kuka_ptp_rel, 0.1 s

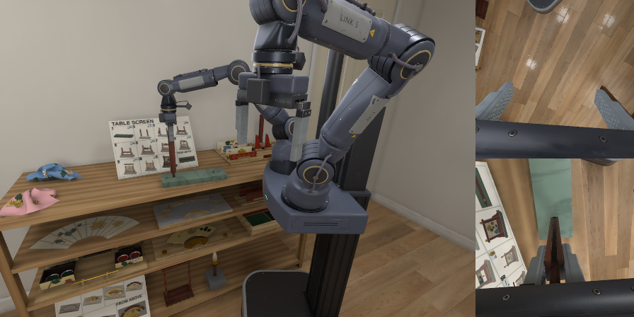R joints -23 49 -35 60 5 77 -23, 599 -198 228, 0 0 -100, -34 94 0, 19. L joints -16 -15 -33 84 -28 101 21, 259 460 415, 0 0 -100, -71 71 0, 110. Torso joints 590. Base. Camera 324 866 544, -3 -93 -36, -100 2 3

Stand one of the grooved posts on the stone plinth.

R: PTP_REL {A1 -0.07, A2 -0.22, A3 -0.05, A4 0.41, A5 -0.06, A6 -0.19, A7 -0.06}
R: GRIP(0.4)
